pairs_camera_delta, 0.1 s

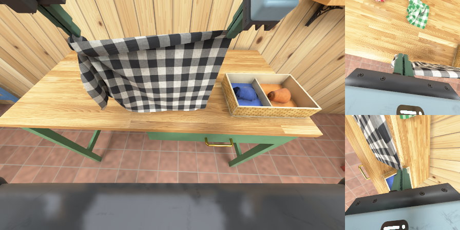R 142 -199 270, 0 0 100, 0 -100 0, 3. L -233 -197 266, 0 12 99, 100 -1 0, 2. Base. Head 0 55. Camera 1243, 0 -57 -82

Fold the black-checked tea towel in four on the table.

R: position x=+0 y=+0 z=+0 rotation rx=+0.0 ry=+0.0 rz=+0.0 grip=+1 | L: position x=+0 y=+0 z=+0 rotation rx=+0.0 ry=+0.0 rz=+0.1 grip=+1 | base forward=+0 left=+0 turn_left=+0.0
